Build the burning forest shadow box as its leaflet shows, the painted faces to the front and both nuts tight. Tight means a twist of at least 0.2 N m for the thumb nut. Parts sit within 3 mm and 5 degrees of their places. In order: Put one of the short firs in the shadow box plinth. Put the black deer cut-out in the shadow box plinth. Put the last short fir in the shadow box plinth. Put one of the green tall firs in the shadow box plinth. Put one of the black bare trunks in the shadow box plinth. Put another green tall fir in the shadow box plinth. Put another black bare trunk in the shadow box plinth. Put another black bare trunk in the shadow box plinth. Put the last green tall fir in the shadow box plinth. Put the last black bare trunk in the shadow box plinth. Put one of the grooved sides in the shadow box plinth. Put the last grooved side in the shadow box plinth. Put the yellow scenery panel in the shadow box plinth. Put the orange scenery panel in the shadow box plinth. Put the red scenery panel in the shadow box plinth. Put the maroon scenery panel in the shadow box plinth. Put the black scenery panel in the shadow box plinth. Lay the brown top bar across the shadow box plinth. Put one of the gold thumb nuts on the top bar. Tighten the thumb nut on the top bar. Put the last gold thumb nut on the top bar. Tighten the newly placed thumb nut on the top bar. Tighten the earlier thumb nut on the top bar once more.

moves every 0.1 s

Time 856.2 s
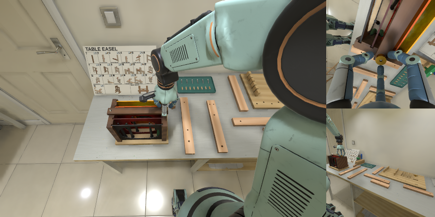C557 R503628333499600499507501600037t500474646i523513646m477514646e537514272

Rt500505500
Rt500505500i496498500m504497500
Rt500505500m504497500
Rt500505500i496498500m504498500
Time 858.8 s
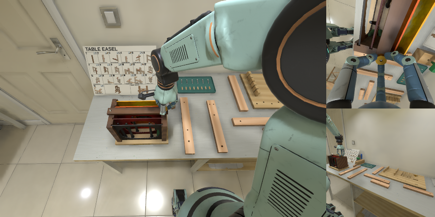C557 R503629333499600499521501598020t500483646i518508646m485510646e537514272

R499500501500505500500
R499499501500505500500
R499499501501504500500
R499500501501504500500i478492488m517488489
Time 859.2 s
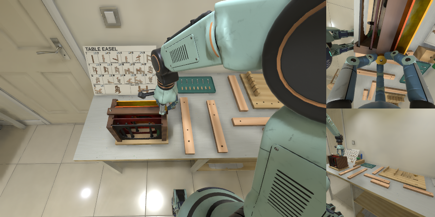C557 R503629333499600499528501596019t500483646i518508646m485507645e537514272

hold
R499500501500502500500
R499500501500502500500
R499500501500502500500
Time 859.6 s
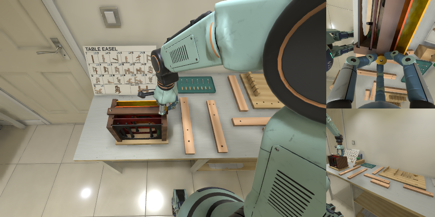C557 R503629333499600499531501595019t500483646i518508646m485507645e537514272

R499500501500502500500
hold
R499500502500502500500
Ri477493488
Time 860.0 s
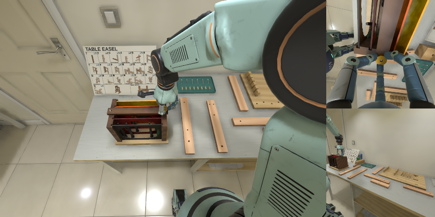C557 R503629333499600499533501594019t500483646i518507646m485507645e537514273

R499500501500502500500
hold
R499499502501502500500
hold
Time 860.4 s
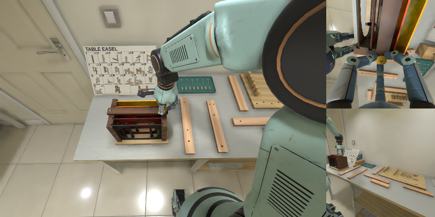C557 R503629333499600499535501594019t500483646i518507646m485507645e537514272

R499500502500502501500i476494487m516489490
R499500502500502501500
R499499502500502500500
R499499502500502500500
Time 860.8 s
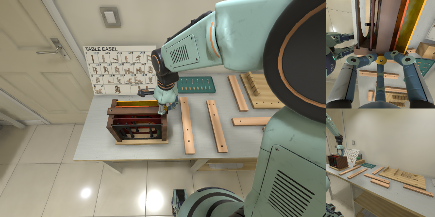C557 R503629333498600499536501593019t500483646i518507646m485508645e537514272

R499499502500502500500
R499499502501502500500
R499499502501502500500
R499499502500502500500t501516492i476495487
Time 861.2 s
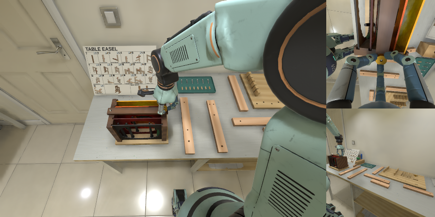C557 R503628333499600499538501592019t500483646i518507646m485508645e537514272

R499499502500502500500
hold
R499499502501502500500
R499499502501503500500
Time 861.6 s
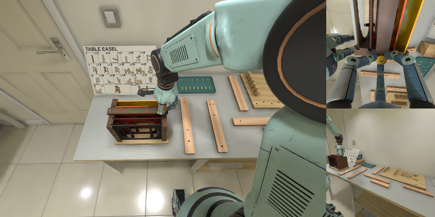C557 R503629333499600499540501592019t500483646i518507646m486508645e537514272

Rt501516492i475496487m515488490
R499499502500502501500
hold
R499499502500502500500
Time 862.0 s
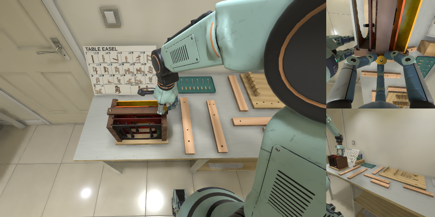C557 R503628333498600499542501591019t500483646i518508646m486508645e537514272

R499499502500503500500
hold
R499500502501502500500
R499500502501502500500
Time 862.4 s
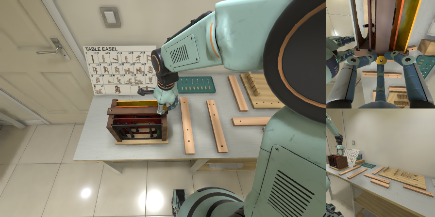C557 R503629333498600499544501590019t500483646i518508646m486508645e537514272

R499499502500502500500t501516492i475496487m515487491
R499500502500502500500t501516492
R499500502500503500500t501516491
R500500500500500500500t501516492i475496487m515487490
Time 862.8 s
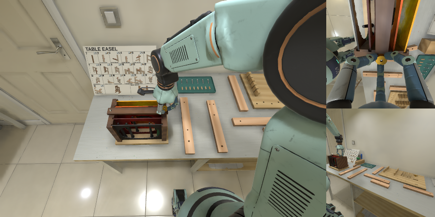C557 R503629333499600499545501589019t500483646i517508646m485508646e537514272

Rt501516492
R500500501t501516492
Rt501516492
Rt501516492
Rt501516492
Rt501516492
Rt501516492
Rt501516492i474496486
Rt501516492
Rt501516492
Rt501516492
Rt501516492
Rt501516492
Rt501516492i475495486
Rt501513494i481493490m513490493
Rt500505498i492498497m505496498
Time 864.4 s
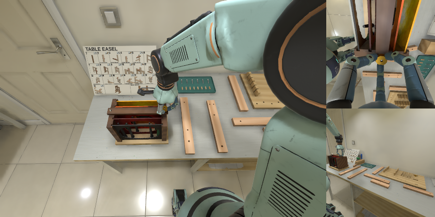C557 R503629333499600499544501590019t500484646i517510646m485508646e537514272

Rt500499500i500501500m499500500
Rt500497500i502502500m497501500
Rt500496500i503503500m496502500
Rt500488500i509506500m490506500
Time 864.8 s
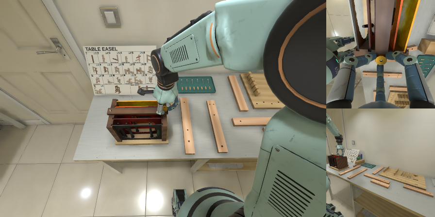C557 R503628333498600499545501589025t500480646i519511646m482509646e537514272

Rt500488499i507505500
Rt500492500i505503500
Rt500498500
hold
hold
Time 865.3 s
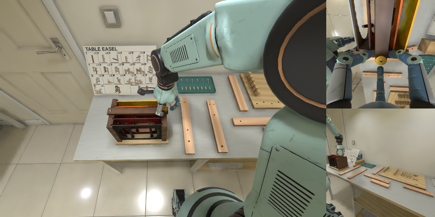C557 R503629333498600499545501589045t500470646i526515646m474514646e537514272

R500497500
R500493500
R501488500
R502483501500499500500
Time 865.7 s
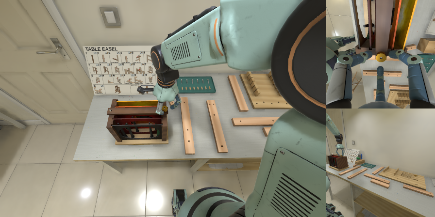C557 R503625333499600499545501589045t500470646i526515646m473515646e538513271

R505483504500495500500
R508487506500490500500
R509492509500487499500
R509493510500486499500
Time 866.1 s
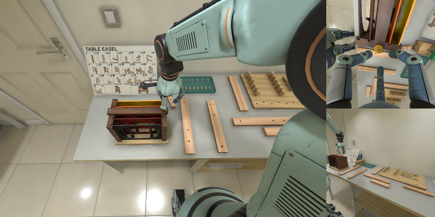C557 R506620336499600499533501594045t500470646i526515646m473515646e540513269

R510494511500485499500
R511495510500485500500
R511495510501486500500
R510495509501487499500
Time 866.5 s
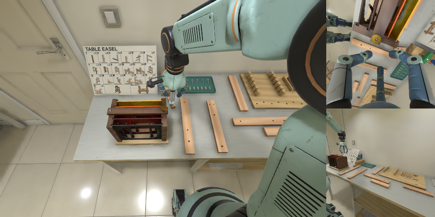C557 R510617340499600500512500599045t500470646i526515646m473515646e541513270

R507496507500490499500
R504498504500494500500
R502500502500497500500
hold
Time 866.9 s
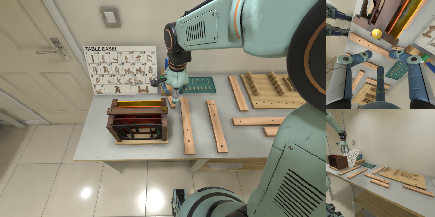C557 R513616342500600500500500600045t500470646i526515646m473515646e542513271

hold
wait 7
B500499500
B500497500
B500495500
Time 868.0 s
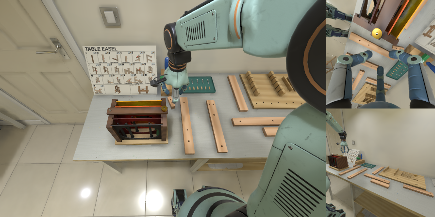C557 R513616342500600500501500600045t500470646i526515646m473515646e542513271

B501493500
B501491500
B501489500
B501488500
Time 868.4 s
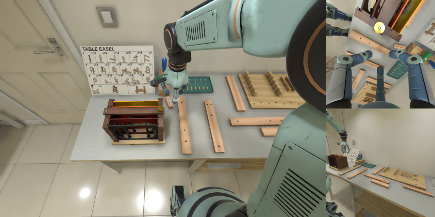C557 R513616342500600500501500600045t500470646i526515646m473515646e541513271

B501486500
B501484500
B501483500
B501481500
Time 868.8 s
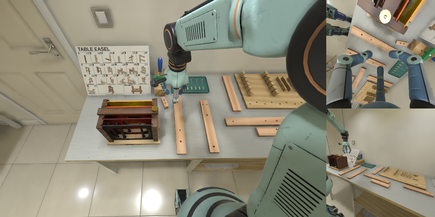C557 R513616342500600500501500600045t500470646i526515646m473515646e541513271

B502480500
B502478500
B502477500
B502474500
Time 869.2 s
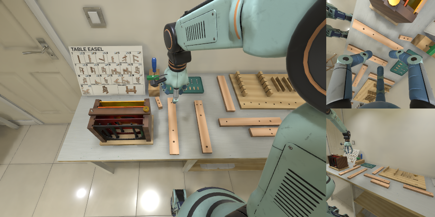C557 R513616342500600500501500600045t500470646i526515646m473515646e541513271

B502473499
B502472499
B502471500
B502470500
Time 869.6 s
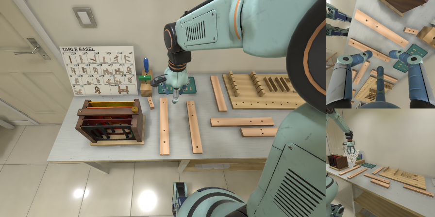C557 R513616342500600500501500600045t500470646i526515646m473515646e542513271

B502469500
B503468500
B503466500
B503464500
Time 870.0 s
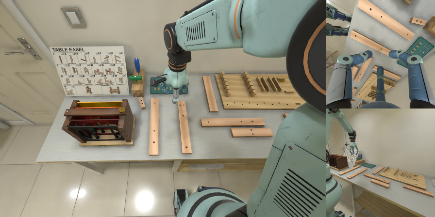C557 R513616342500600500501500600045t500470646i526515646m473515646e540513271

B503464500
B503464500
B503463500
B503462500
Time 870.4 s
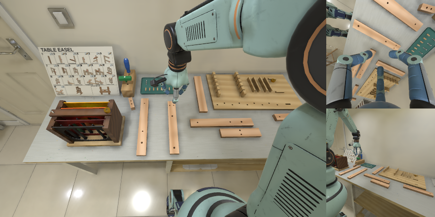C557 R513616342500600500501500600045t500470646i526515646m473515646e540513271

B503461500
B503460499
B503461499
B503461500
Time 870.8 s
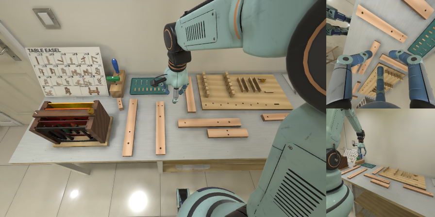C557 R513616342500600500501500600045t500470646i526515646m473515646e541513271

B503460500
B503459500
B503459500
B503459500
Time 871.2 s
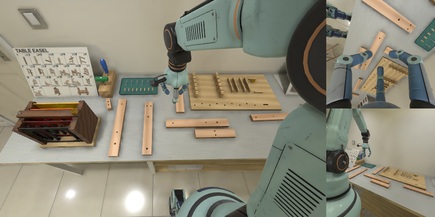C557 R513616342500600500501500600045t500470646i526515646m473515646e541513271

B503459500
B503459500
B503459500
B503459499
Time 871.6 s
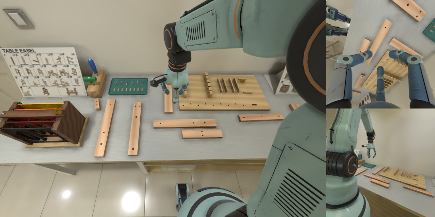C557 R513616342500600500501500600045t500470646i526515646m473515646e539513271

B503460499
B503460500
B503461500
B503462500
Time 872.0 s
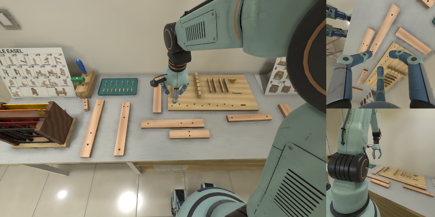C557 R513616342500600500501500600045t500470646i526515646m473515646e539513271

B503462500
B503463500
B503463500
B503464500
